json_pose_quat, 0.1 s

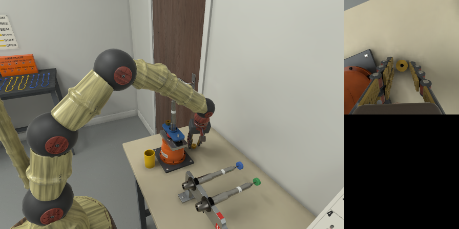R 674 107 857, 14 31 -94, 89 -45 -2, 36. Camera 130 -501 1506, 47 72 -51, 84 -54 2
{"arm": {"position": [0.674, 0.107, 0.857], "rotation": [0.099, -0.841, -0.513, -0.142], "gripper": 0.036}}

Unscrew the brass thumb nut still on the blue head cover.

{"arm": {"position": [0.673, 0.113, 0.896], "rotation": [0.086, -0.861, -0.485, -0.129], "gripper": 0.033}}
